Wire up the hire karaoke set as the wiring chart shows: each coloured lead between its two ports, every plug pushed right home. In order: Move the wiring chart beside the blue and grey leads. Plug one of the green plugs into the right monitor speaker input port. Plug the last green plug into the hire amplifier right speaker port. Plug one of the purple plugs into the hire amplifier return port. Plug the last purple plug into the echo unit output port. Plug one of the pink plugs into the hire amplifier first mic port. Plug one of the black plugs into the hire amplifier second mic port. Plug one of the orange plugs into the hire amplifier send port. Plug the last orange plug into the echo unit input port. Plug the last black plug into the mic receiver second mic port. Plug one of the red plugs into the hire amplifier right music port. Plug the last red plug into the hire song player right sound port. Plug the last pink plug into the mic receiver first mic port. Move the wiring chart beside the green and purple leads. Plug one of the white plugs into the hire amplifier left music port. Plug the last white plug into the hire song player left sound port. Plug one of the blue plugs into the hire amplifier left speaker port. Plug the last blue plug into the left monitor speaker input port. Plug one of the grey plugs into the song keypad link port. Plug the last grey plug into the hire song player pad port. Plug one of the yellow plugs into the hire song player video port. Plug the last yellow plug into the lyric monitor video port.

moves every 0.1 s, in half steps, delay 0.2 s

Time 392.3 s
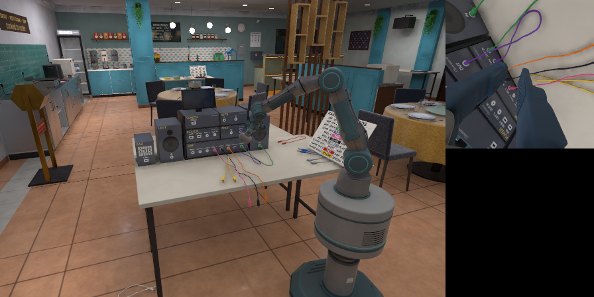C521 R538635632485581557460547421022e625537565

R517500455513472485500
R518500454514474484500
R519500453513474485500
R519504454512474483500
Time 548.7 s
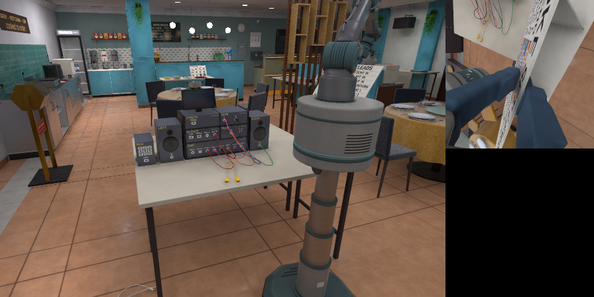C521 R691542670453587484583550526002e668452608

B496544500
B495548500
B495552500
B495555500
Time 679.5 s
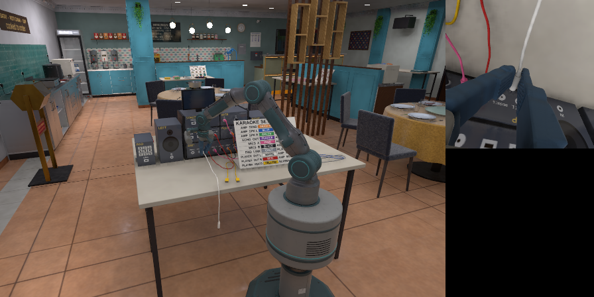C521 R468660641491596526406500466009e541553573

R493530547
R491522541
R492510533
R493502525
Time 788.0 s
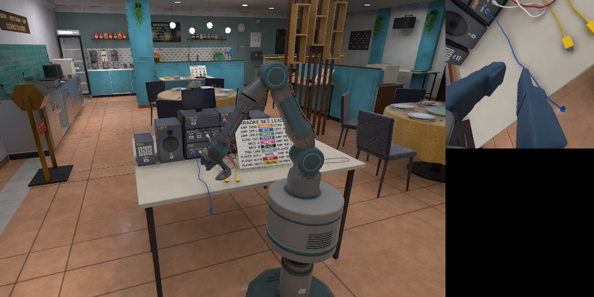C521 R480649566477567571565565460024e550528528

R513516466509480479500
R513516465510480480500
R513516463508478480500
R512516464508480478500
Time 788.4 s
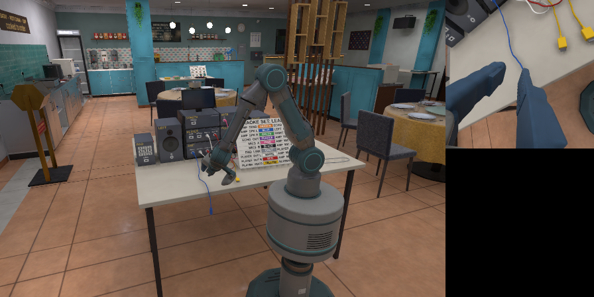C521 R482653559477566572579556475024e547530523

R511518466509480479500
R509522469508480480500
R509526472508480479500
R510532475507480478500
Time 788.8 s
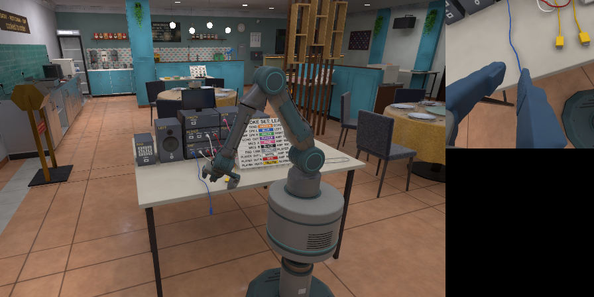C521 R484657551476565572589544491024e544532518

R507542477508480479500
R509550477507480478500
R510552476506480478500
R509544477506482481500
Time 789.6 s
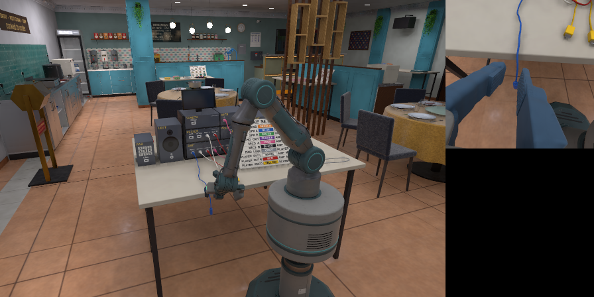C521 R487673542476564573597518517024e533543508

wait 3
R500500502
hold
hold
R502498500500498500500
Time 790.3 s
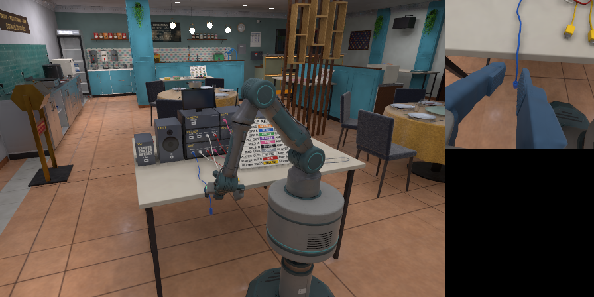C521 R487673542476565572597518517024e533543508

hold
R504510496502496496500
R506532490505490486500
R507548488507484480500
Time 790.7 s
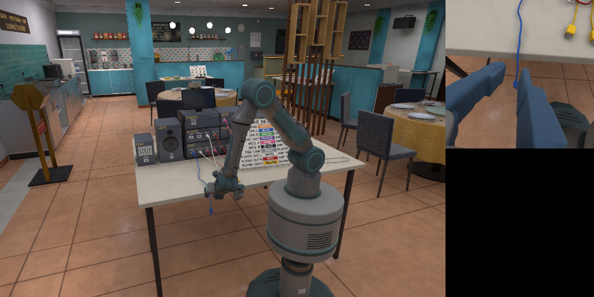C521 R486674542475565572597518518024e533543508

R507552493506484483500
R507546497504486487500
R506536499502490490500
R504524499502494494500
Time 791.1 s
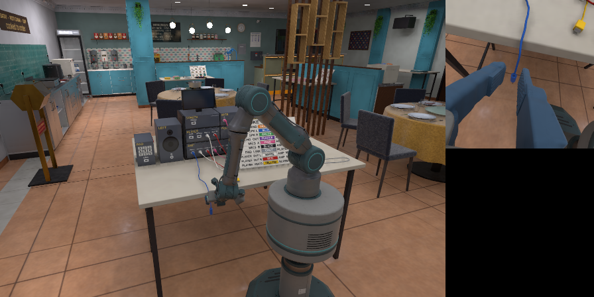C521 R487682541476564573596506527024e527550504

hold
hold
hold
hold
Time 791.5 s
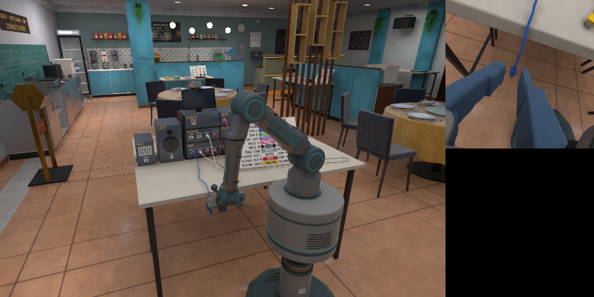C521 R488688540475564573595500532024e523554501

R499504504
R497510508
R495518515
R495520522
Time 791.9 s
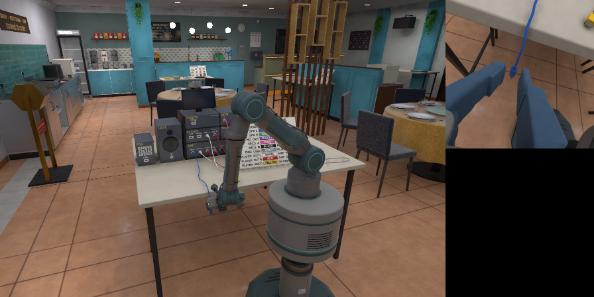C521 R488689541475564572595501532024e523554502

R494524523
R494522523
R495520522
R495518522
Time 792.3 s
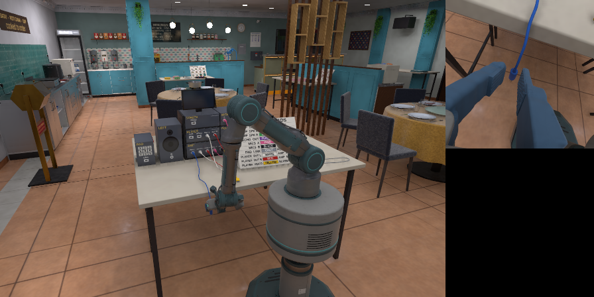C521 R486693544475564572595501532024e519558503

R495516522
R496514520
R495510515
R496506511500500500496
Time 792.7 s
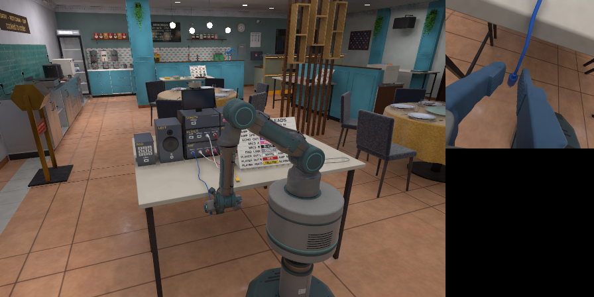C521 R485698549475564572595500532024e515562506

R498502506
R498500499
R499498497
R499498497
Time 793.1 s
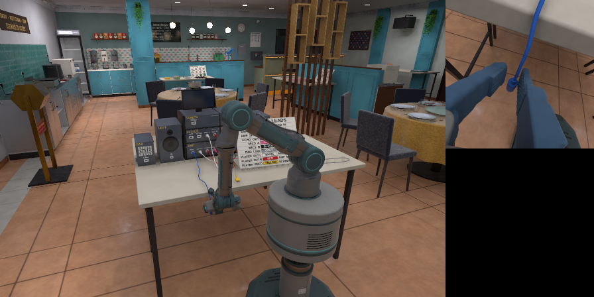C521 R484700552476565572595500532021e513564508

hold
hold
R500498500500500500496
hold
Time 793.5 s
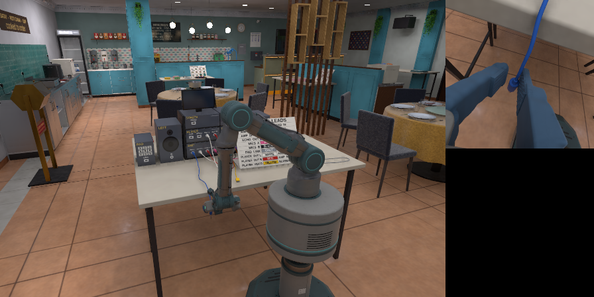C521 R483700551476564572595500532020e513564508

hold
hold
R503496499500500500484
hold
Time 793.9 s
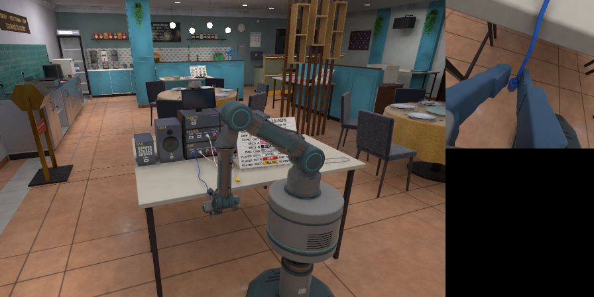C521 R483700551476565572595500532016e513564508

hold
hold
hold
hold
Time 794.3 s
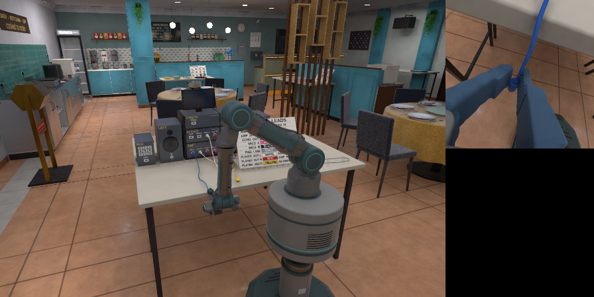C521 R483700551476565572595500532013e513564508

R503484497
R504466493
R506448489
R506440489499502502500
R506434489498506506500
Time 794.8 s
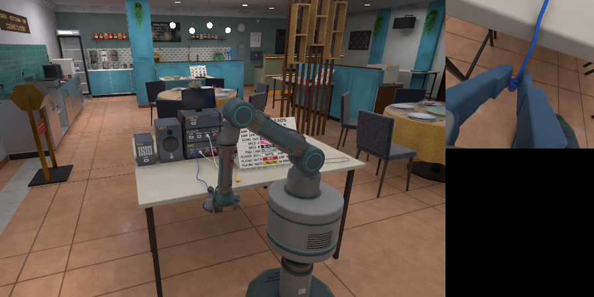C521 R484695550476565572595500532013e515561508

R505432491496510511500
R504430495495516517500
R502432499493520521500
R504436501491522525500
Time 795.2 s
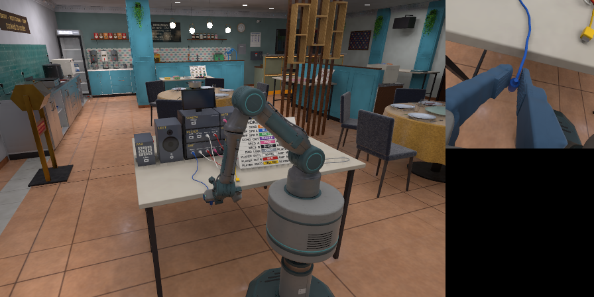C521 R484682548475565572596507527013e524550509

R504440502493522525500
R500442500493522526500
R498442500493524524500
R495448507491524525500
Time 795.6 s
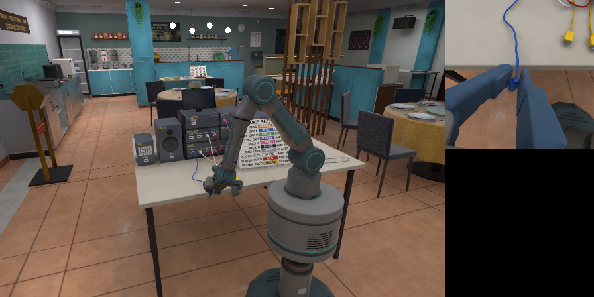C521 R485669548475565572596525511013e534540513

R491456516491524526500
R484468525492524525500
R478476529491524524500
R475482532490522524500
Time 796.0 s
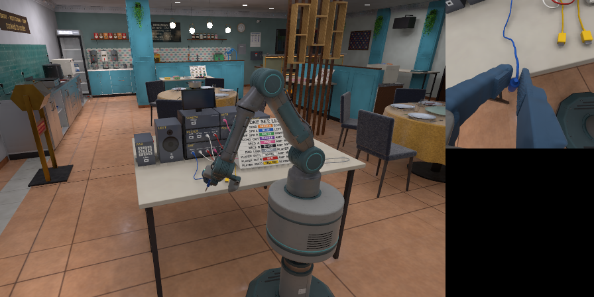C521 R483659550476565572590542492013e542534516

R475482535490522525500
R472482536490524524500
R473484536492524524500
R474484536490524524500
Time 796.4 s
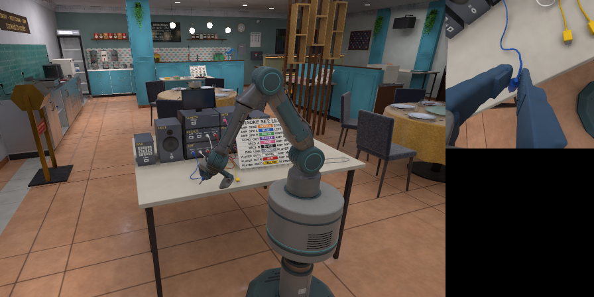C521 R477655557477566571579556474013e543533521

R477482535490522526500
R474482537490522525500
R473484538490522524500
R473482538491524524500
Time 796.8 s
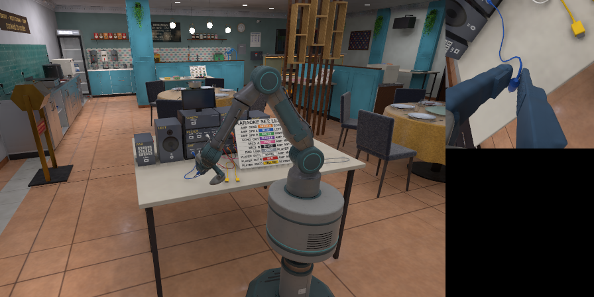C521 R472652565477568570562566457013e542533526

R476480535492524525500
R476480532491524526500
R474482531490524525500
R473480532490522524500
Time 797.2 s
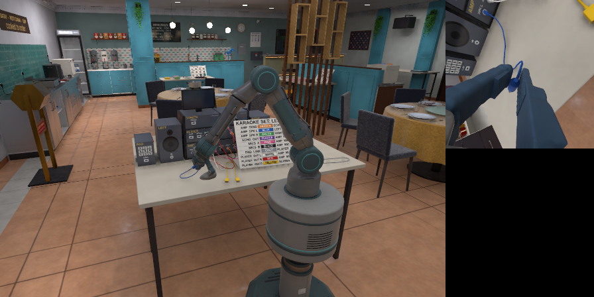C521 R466649573478569569541571443013e542533530

R472480533491522525500
R475482535490522524500
R475484535491524524500
R476488533492524525500
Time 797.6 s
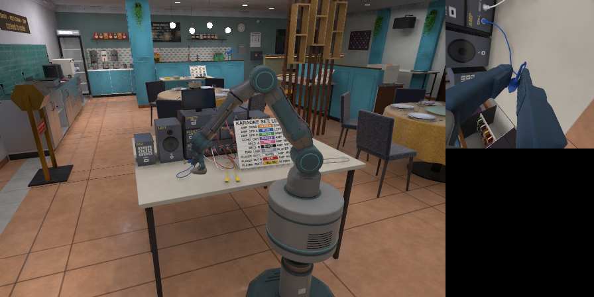C521 R460646580477570568517571432013e541533534

R476492532492524523500
R476498532491524522500
R477504533490524522500
R479512533491524523500
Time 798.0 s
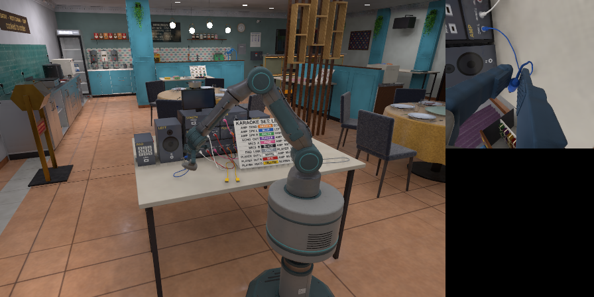C521 R454644587478571567492567426013e539534537

R479516531492526523500
R479518530492526523500
R479516531491526524500
R477514530490524522500
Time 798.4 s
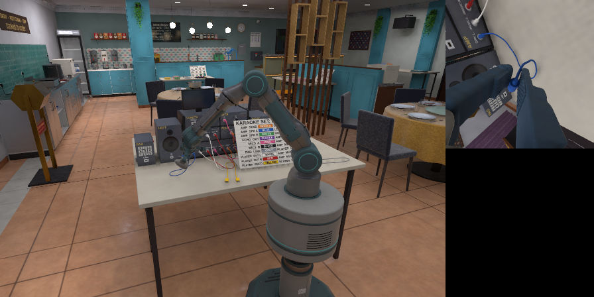C521 R449648594479572566468559426013e534538541

R476512532492524523500
R476512532491524523500
R476510531492526522500
R476510534492526523500
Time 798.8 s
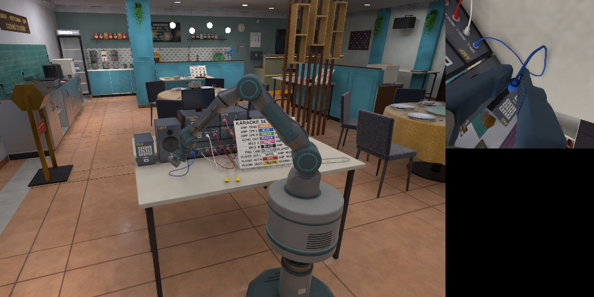C521 R444651601479573565446547430013e529542545

R475512532491524522500
R477512532491524524500
R479514532492526523500
R478514531491526523500
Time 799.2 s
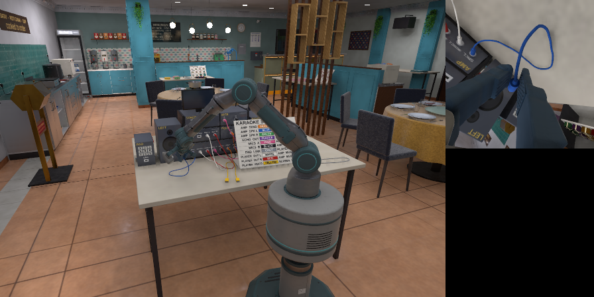C521 R438655609480574564427532440013e525547549

R476514531492524522500
R475512532491524522500
R474512533492524522500
R474516536493522520500
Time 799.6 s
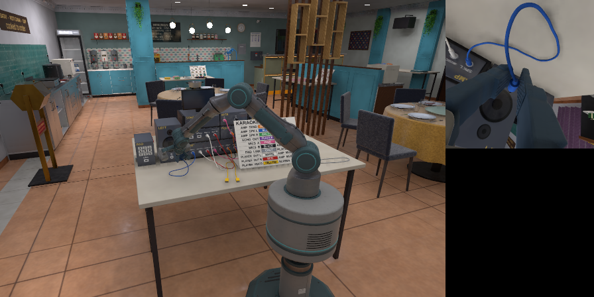C521 R433658616480575563413515454013e520553554

R474520536495516516500
R476530540497510512500
R480538544500506506500
R484540550
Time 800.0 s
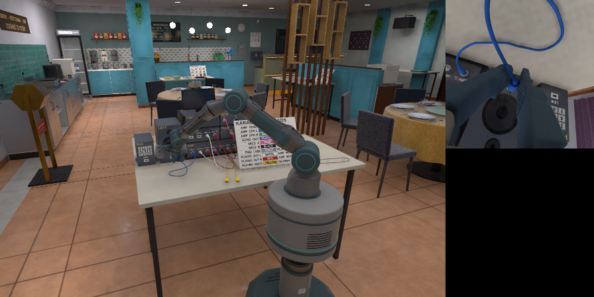C521 R427663623480576562406502467013e516560558

R485538550
R486530548
R486520540
R492508523
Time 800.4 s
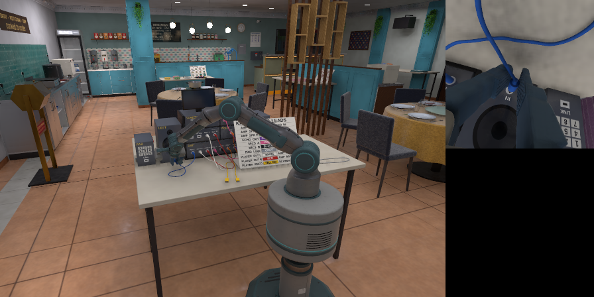C521 R423672634480576562405501468013e511570564

hold
hold
hold
hold
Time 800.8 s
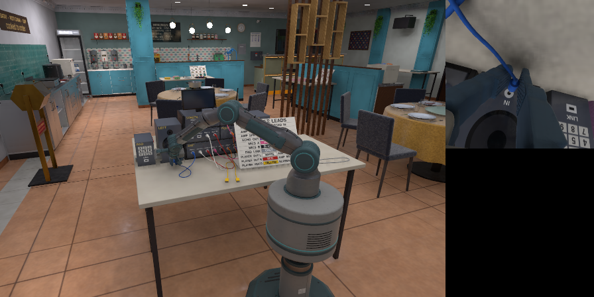C521 R421674638479576562405500468013e510575568

hold
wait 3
R500496506
R497496514
R500496513
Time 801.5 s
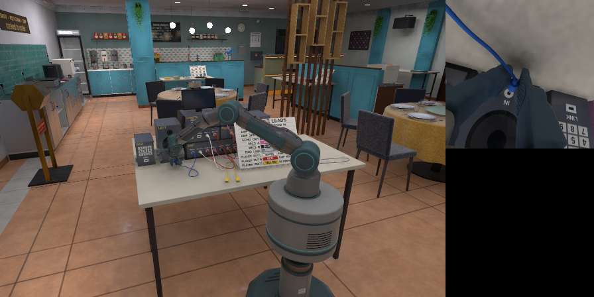C521 R421674638479576562405500468013e510575568

R501496504
hold
hold
R502494501498502499500
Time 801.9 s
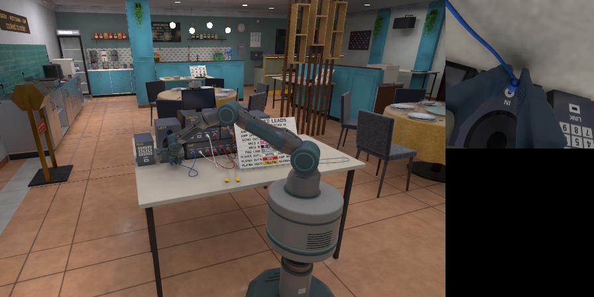C521 R420674641479576562405500468013e509576569

R499494504
R498494506
R499496504
R501496503
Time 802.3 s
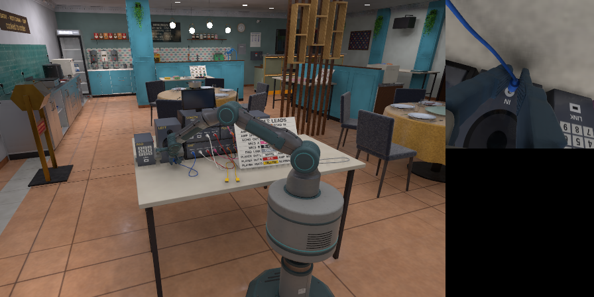C521 R420674641480576562405500469013e509577569

hold
R503496499
hold
hold
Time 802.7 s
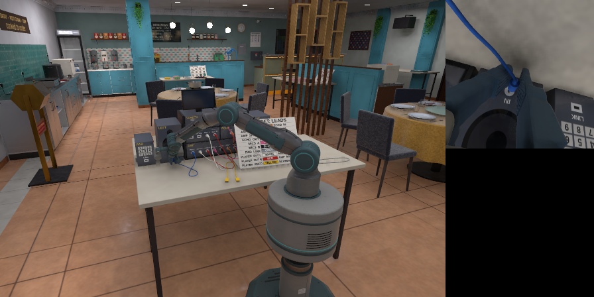C521 R419674642480576562405500469013e509578569

R503498499
hold
R504500499
hold
R503498499
hold
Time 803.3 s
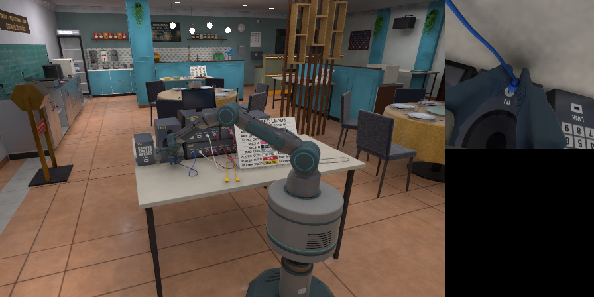C521 R420674642480576562405500469013e509578570

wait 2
R502496501
R503496505
R502496507
R500496506
R497496508499500502500
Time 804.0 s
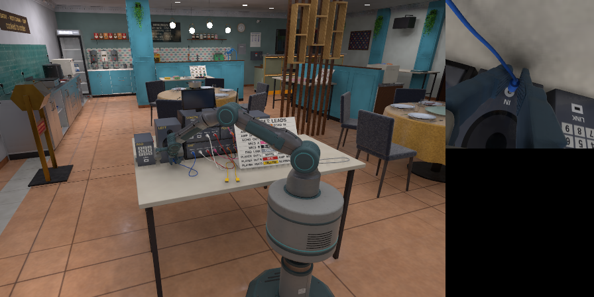C521 R420674643480576562405501469013e509578570

R498496512
R498496514
R496496511
R496496513
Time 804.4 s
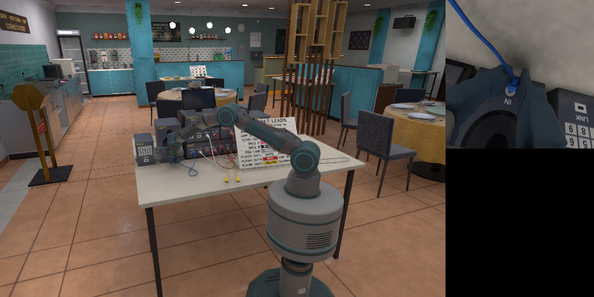C521 R419674645480576561405500469013e509579571

R498496514
R499496510500498500500
R499498508
hold
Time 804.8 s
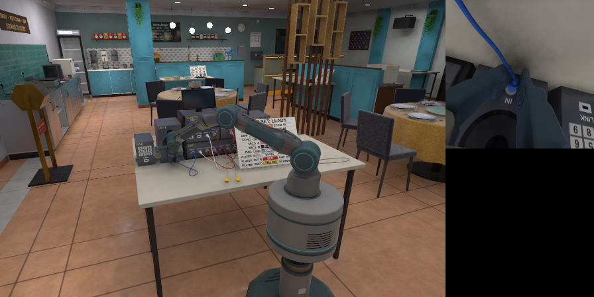C521 R418674647480577561405500469013e508581572

hold
hold
hold
R501498504
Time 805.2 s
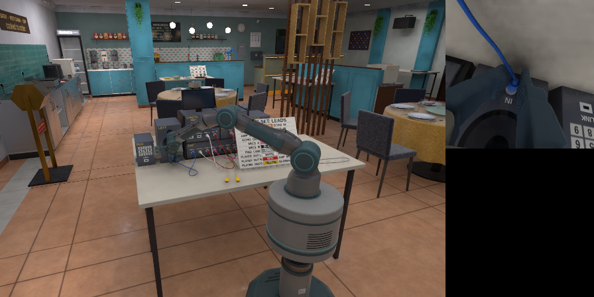C521 R418674648480576561405500469013e508582573

R502498507
R499498510
R499496510
R499496510
R499496510
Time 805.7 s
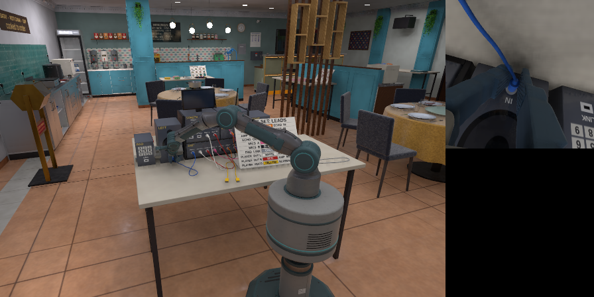C521 R418674648480576561405500469013e508582573

R499496510
R499496510
R499496508
R499496510
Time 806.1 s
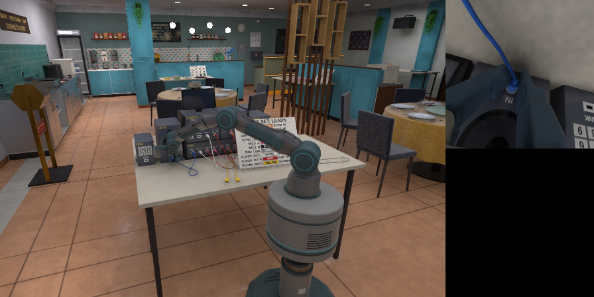C521 R417674649480577561405500469013e508583574

hold
hold
hold
hold
